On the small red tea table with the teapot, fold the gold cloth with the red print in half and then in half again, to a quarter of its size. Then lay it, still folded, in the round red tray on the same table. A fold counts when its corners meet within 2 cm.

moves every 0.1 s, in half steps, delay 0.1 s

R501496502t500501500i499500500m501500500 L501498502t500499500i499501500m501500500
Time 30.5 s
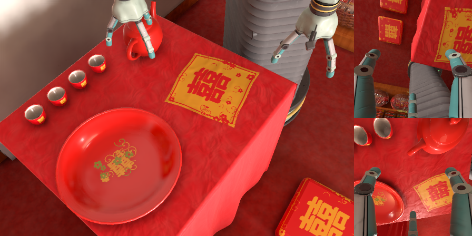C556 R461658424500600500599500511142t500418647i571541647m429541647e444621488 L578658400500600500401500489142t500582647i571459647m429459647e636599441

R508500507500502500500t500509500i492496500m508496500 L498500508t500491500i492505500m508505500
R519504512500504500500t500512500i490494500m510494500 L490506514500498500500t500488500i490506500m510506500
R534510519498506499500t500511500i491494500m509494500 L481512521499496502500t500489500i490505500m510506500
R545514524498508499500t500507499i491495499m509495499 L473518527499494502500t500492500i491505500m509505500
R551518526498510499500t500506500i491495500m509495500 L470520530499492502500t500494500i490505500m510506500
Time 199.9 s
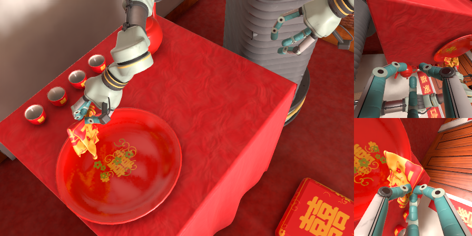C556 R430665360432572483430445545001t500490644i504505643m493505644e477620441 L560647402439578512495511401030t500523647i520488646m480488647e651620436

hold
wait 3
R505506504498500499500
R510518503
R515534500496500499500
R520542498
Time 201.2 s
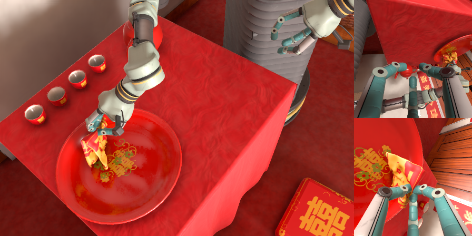C556 R436677358433572481429447546001t500490644i504505643m493505644e478626441 L560647402439578512495511401030t500523647i520488646m480488647e651620436

R541530488497498495500
R544526486497498495500
R546520485497498495500
R548518486497498495500
R548518486498498493500
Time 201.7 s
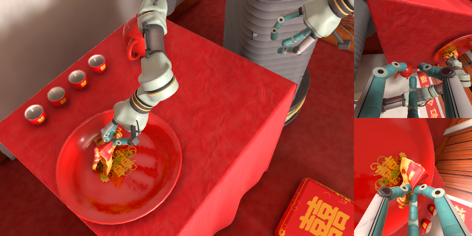C556 R445684354436574479427450546001t500490644i504505643m493505644e482630437 L560647402439578512495511401030t500523647i520488646m480488647e651620436

R549518484496498493500
R546520485496498493500
R546522485498498493500
R544522486498498493500
R543526488499498491500
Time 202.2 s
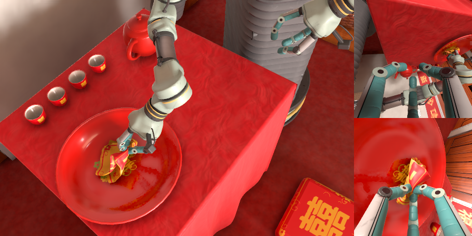C556 R457690349441577476423456546001t500490644i504505643m493505644e488633434 L560647402439578512495511401030t500523647i520488646m480488647e651620436

R539528489499498491500
R534526492
R525520493499498496500
R515510500499500498500
hold
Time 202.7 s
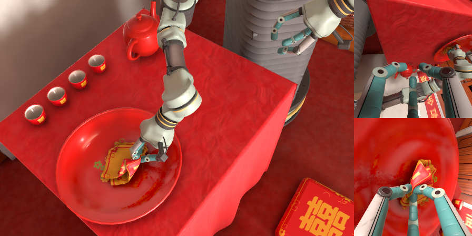C556 R463696347445580475421459545001t500490644i504505643m493505644e493636431 L560647402439578512495511401030t500523647i520488646m480488647e651620436

hold
hold
hold
R493474508497496497500
R484452512492494491500
R469422518488490486500
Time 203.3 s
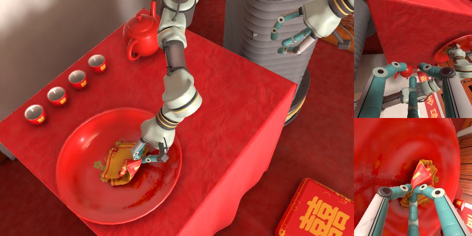C556 R463696347446580475420460545001t500490644i504505643m493505644e492636432 L560647402439578512495511401030t500523647i520488646m480488647e651620436

R469406520487488481500
R476394518484486476500
R493390515485484473500
R512392510484484470500
R530396505485482468500
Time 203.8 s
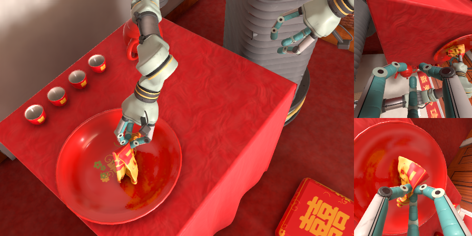C556 R458677349461584462412478541001t500490644i504505643m493505644e475626443 L560647402439578512495511401030t500523647i520488646m480488647e651620436

R552408501485482466500
R569424500489480467500
R588450500495482469500
R598472501498482472500
R607486499502482473500
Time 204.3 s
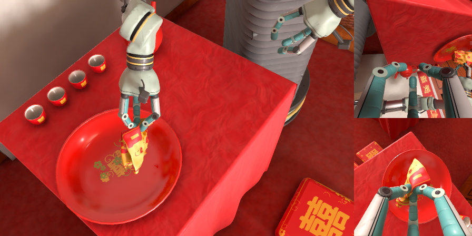C556 R470658349488586450404504529001t500490644i504505643m493505644e469620448 L560647402439578512495511401030t500523647i520488646m480488647e651620436

R607492499502482473500
R607498499502482471500
R602508500502482471500
R588532500503486476500
R570556498503490482500
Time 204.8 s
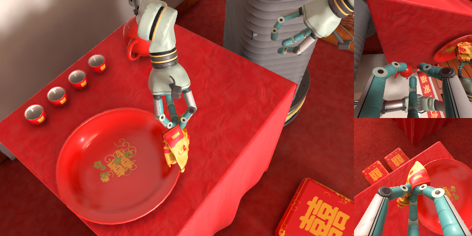C556 R496658348516586452405526515000t500490644i504505643m493505644e473622444 L560647402439578512495511401030t500523647i520488646m480488647e651620436

R547566498504494489500
R527558500502496492500
R514532502
R505512504501500498500
hold
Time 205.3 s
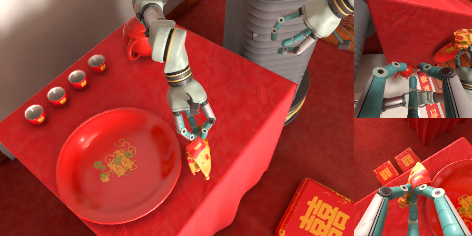C556 R505670347524586454406533512000t500490644i504505643m493505644e474629443 L560647402439578512495511401030t500523647i520488646m480488647e651620436

hold
hold
hold
hold
R501496502
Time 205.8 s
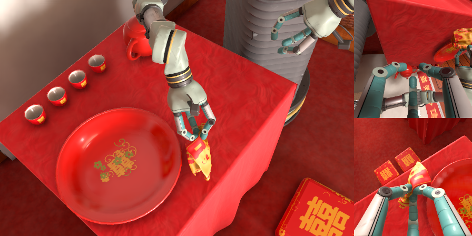C556 R505670347524586455406533512000t500490644i504505643m493505644e474629443 L560647402439578512495511401030t500523647i520488646m480488647e651620436

hold
hold
hold
R493506504
R484518505499500502500
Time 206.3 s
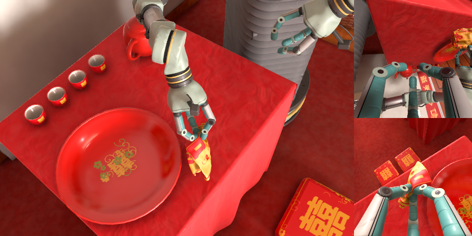C556 R505670347524586455406533512000t500490644i504505643m493505644e474629443 L560647402439578512495511401030t500523647i520488646m480488647e651620436

R469530507497500503500
R460532509497500503500
R451528510497502503500
R446522511495502503500
R444516512495502503500
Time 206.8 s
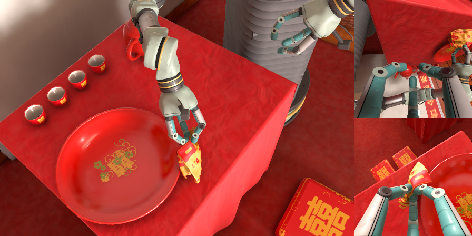C556 R496677348522585453406531512000t500490644i504505643m493505644e470633446 L560647402439578512495511401030t500523647i520488646m480488647e651620436

R441514513495500503500
R440510513496502505500
R440510513496502505500
R442508511496502505500
R442506511494502505500
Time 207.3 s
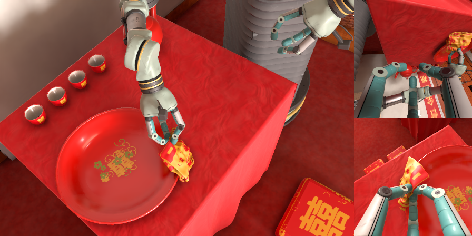C556 R484680350520585450405529512000t500490644i504505643m493505644e466634450 L560647402439578512495511401030t500523647i520488646m480488647e651620436

R441508513494502505500
R440510513494502505500
R440512513496502505500
R442510511494502506500
R444512512494502506500
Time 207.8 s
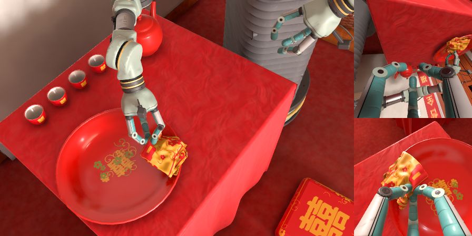C556 R469684353516583447404526513000t500490644i504505643m493505644e462636455 L560647402439578512495511401030t500523647i520488646m480488647e651620436

R441514513494502506500
R444516512494502506500
R444518512494502506500
R444520512494502506500
R444520512494502506500
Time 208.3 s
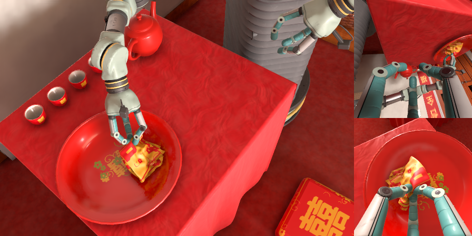C556 R457687354511582443403523513000t500490644i504505643m493505644e459638458 L560647402439578512495511401030t500523647i520488646m480488647e651620436

R446522513494504506500
R446522513494504506500
R446524513494502505500
R448522511496502505500
R457520510
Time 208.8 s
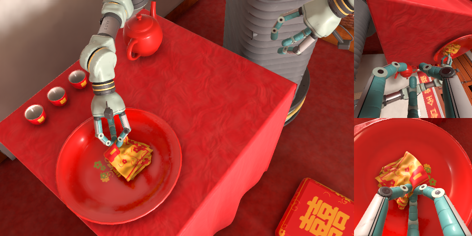C556 R444693356507579440403519514000t500490644i504505643m493505644e458641461 L560647402439578512495511401030t500523647i520488646m480488647e651620436

R469514507499502504500
R483506507
R494500505498500501500
hold
hold
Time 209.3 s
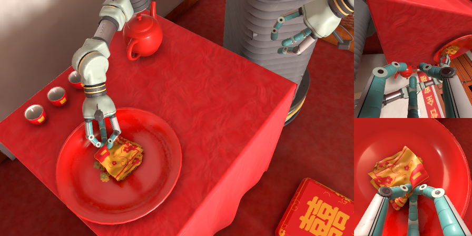C556 R436697357505579439403517514000t500490644i504505643m493505644e459643460 L560647402439578512495511401030t500523647i520488646m480488647e651620436

hold
hold
hold
R505494504
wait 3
R501500502
R501502502m517489488
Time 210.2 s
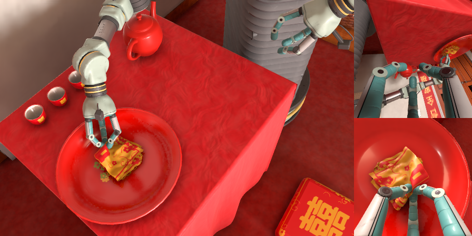C556 R437697357505579438403517514000t500490644i504505643m493505644e458643460 L560647402439578512495511401030t500523647i520488646m480488647e651620436

Rt500509495i492493494m510493493
R503500505t500497500i505500501m497501500
Rt500488502i515505504m488506503
Rt500487502i516507504m486507503
Ri512506503
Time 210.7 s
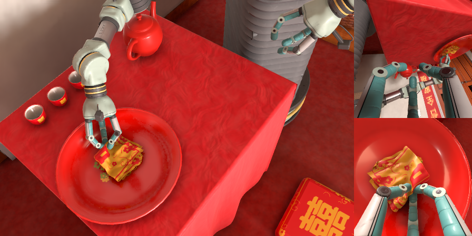C556 R436698357505579438403517514009t500486645i509506644m490506644e459644460 L560647402439578512495511401030t500523647i520488646m480488647e651620436

Rt500497501i505503501m496502501
hold
hold
R501494504
R500492506
R498490508
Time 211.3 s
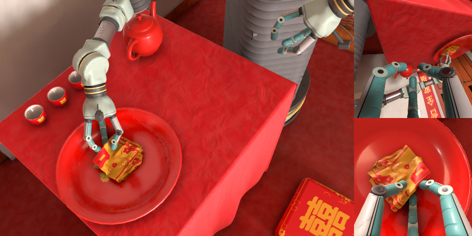C556 R436698358505579438403517514030t500477647i520512647m480511647e459644460 L560647402439578512495511401030t500523647i520488646m480488647e651620436

R495486509t500499500i501500500m499501500
R492476512
R491462514
R491446514
R494434513
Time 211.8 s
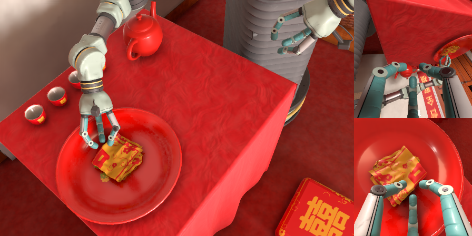C556 R434693359505579438403517514032t500476647i521512647m480512647e457642462 L560647402439578512495511401030t500523647i520488646m480488647e651620436

R498426508
R501424504
R506434502
R506450500
R506470502
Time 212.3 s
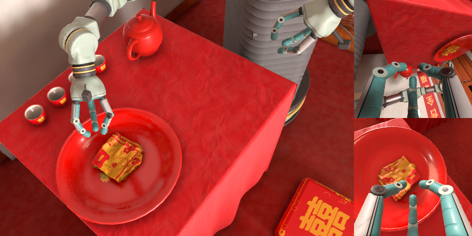C556 R434679360505579438403517514032t500476647i521512647m479512647e455635463 L560647402439578512495511401030t500523647i520488646m480488647e651620436

hold
hold
hold
R509496499500508500500t500497500i503502500m497502500
R514494494499518498500t500488500i510506500m490506500
R522494488497528497500t500481500i517510500m483510500
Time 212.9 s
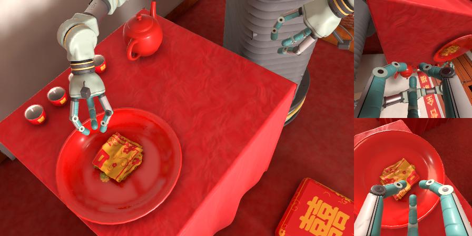C556 R434677360503579438403517517036t500474647i522513647m478513647e455634463 L560647402439578512495511401030t500523647i520488646m480488647e651620436

R525494487497536495500t500477500i520512500m480511500
R530494484495538494500
R530492484495540494500t500492499
R531494482495540494500
R530496484497540495500
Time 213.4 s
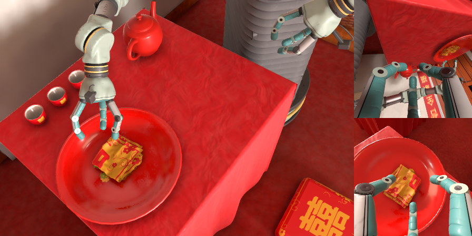C556 R439676356491577437410521539083t500450647i543525647m457524647e455634463 L560647402439578512495511401030t500523647i520488646m480488647e651620436

R531498482495540494500
R528498484495540494500
R531502482495542494500
R533504481497540495500
R536508480497540495500
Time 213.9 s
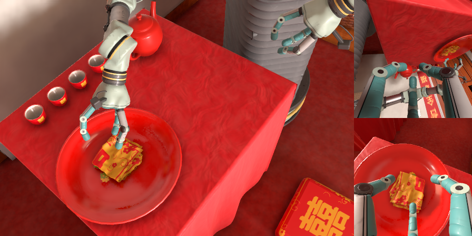C556 R445677351473576441430527566085t500449646i544525647m457525647e461634456 L560647402439578512495511401030t500523647i520488646m480488647e651620436

R534510479497540495500
R534514477495542494500
R534516477495540494500
R534518477497540495500
R533518481497538495500e568498441
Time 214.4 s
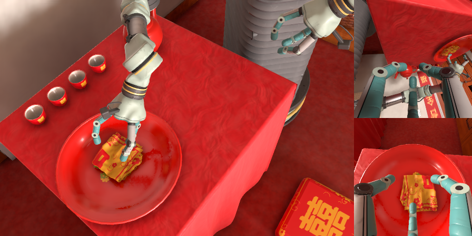C556 R452680346460576449455532584085t500449646i544525647m457525647e471635445 L560647402439578512495511401030t500523647i520488646m480488647e651620436

R528514484497534497500
R522510488497526497500
R512502493
R506500500500506500500
hold
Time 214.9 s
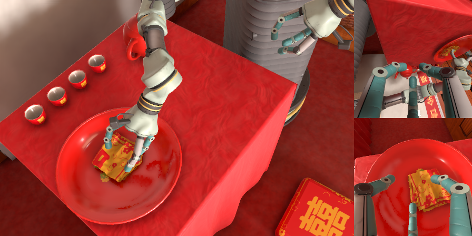C556 R456684342452577458474534590085t500449646i544525647m457525647e480635438 L560647402439578512495511401030t500523647i520488646m480488647e651620436

hold
R503496503
hold
R503500505
R500508506e507500496
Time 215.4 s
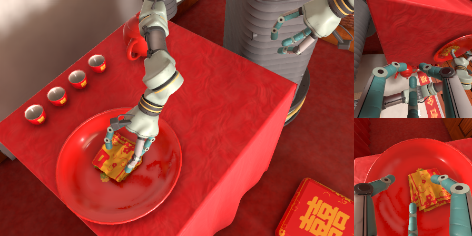C556 R457684342452577458474534591085t500449646i544525647m457525647e481635438 L560647402439578512495511401030t500523647i520488646m480488647e651620436

R499516510e503502497
R499520510498500499500e501504496
R499524510
R498522506
R498516506
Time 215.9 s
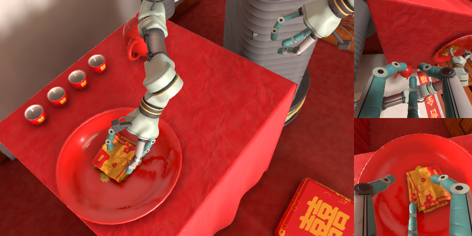C556 R456689343452577457474534590085t500449646i544525647m457525647e479635439 L560647402439578512495511401030t500523647i520488646m480488647e651620436

R499512504
R501506504
hold
R501496502
hold
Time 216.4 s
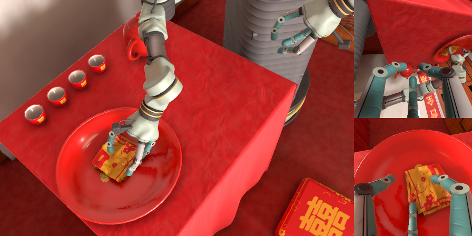C556 R456692344452577457474534590085t500449646i544525647m457525647e479637439 L560647402439578512495511401030t500523647i520488646m480488647e651620436

hold
hold
R503496503
R503498503
hold
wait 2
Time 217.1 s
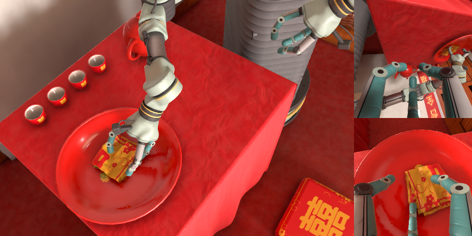C556 R456692343452577457474534590085t500449646i544525647m457525647e480637439 L560647402439578512495511401030t500523647i520488646m480488647e651620436

R503496505
R501498509
R502498513
R502496515
R504496516
R504496516
R504498516
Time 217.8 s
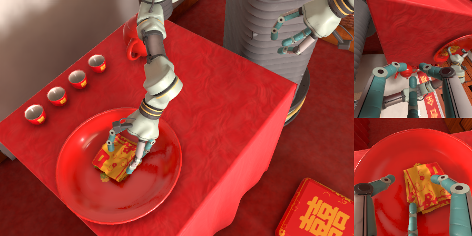C556 R456692345452576457474534590085t500449646i544525647m457525647e477637441 L560647402439578512495511401030t500523647i520488646m480488647e651620436

R501496517
R502496515
R504496516
R504498516
R504498516
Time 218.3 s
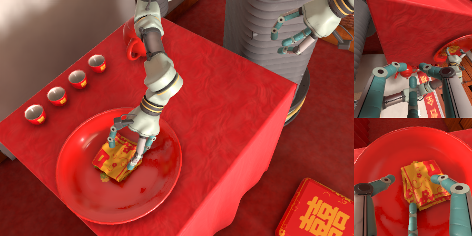C556 R456692348452576457474534590085t500449646i544525647m457525647e474636443 L560647402439578512495511401030t500523647i520488646m480488647e651620436

R502496515
R503496511
hold
hold
hold
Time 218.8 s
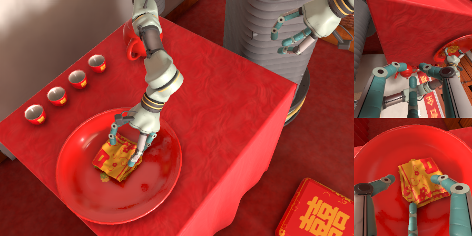C556 R456692350452577457474534590085t500449646i544525647m457525647e472636445 L560647402439578512495511401030t500523647i520488646m480488647e651620436

R501488502
R501478502
R504466501
R506458500
R508454494
R511456491
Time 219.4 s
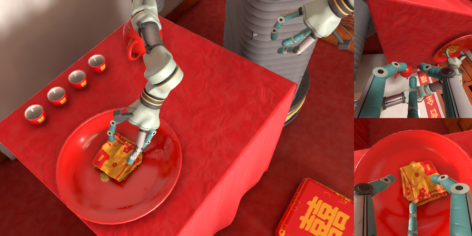C556 R457686350452577457474534590085t500449646i544525647m457525647e472633445 L560647402439578512495511401030t500523647i520488646m480488647e651620436

R511464493
R510472495
R506482500
R504490501
R501494502
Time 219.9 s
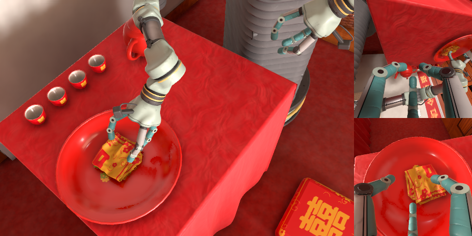C556 R458681348452577457474534590085t500449646i544525647m457525647e474631443 L560647402439578512495511401030t500523647i520488646m480488647e651620436

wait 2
R500502500
R497508495
R493514489
R491518487
R491522487
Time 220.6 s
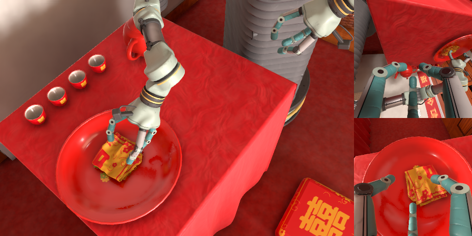C556 R457683347452577457474534590085t500449646i544525647m457525647e475632442 L560647402439578512495511401030t500523647i520488646m480488647e651620436

R493524489
R494526494
R496528499
R498524499
R499516502
